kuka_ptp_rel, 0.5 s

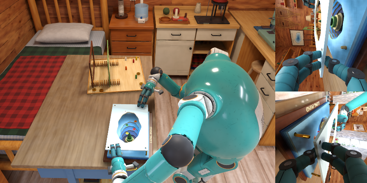R joints 42 2 -18 123 -119 84 143, 358 129 932, -2 94 -33, -9 33 94, 0, tips 0 -10 145, 12 8 146, -12 6 145. L joints 84 122 -123 104 33 72 31, 344 435 929, 60 -79 -15, -9 12 -99, 0, tips 0 11 144, 12 -6 146, -12 -5 145. Torso joints 414. Base. Camera -21 974 1765, 34 -71 -62, -90 -43 0

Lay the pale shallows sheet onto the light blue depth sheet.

R: PTP_REL {A1 -2.56, A2 0.06, A3 -0.97, A4 0.97, A5 -0.99, A6 -1.24, A7 -0.86}
R: SET_thumb({thumb_x 0.0, thumb_y 1.3, thumb_z -0.9})
R: SET_middle({middle_x 0.0, middle_y 1.3, middle_z 0.7})
L: PTP_REL {A1 -0.36, A2 -0.83, A3 -0.49, A4 -0.43, A5 -0.11, A6 0.26, A7 -0.92}
